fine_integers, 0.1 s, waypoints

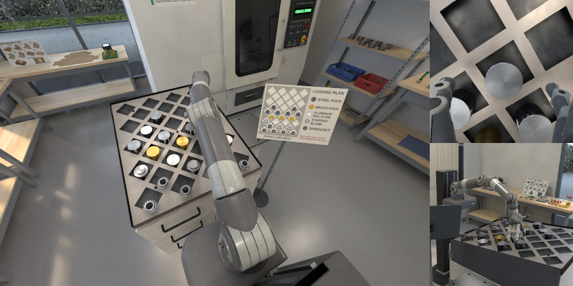R 874 -183 132, 32 3 -95, 17 -99 2, 152, tips 0 -90 177, 30 123 158, 0 87 179, -30 124 157. Base. Head -27 48. Camera 11 120 798, 60 -31 -74, -45 -89 0
87414,-18286,13203,-30808,-2613,-5136,15230,0,-8957,17657,3034,12341,15823,0,8664,17850,-3034,12435,15716,0,0,0,-4721,8335

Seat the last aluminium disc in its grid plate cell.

87906,-12924,14203,-30808,-2660,-5138,12595,0,-7599,17569,3034,12505,15700,0,7094,17750,-3034,12401,15739,19,2,10,-4601,8267
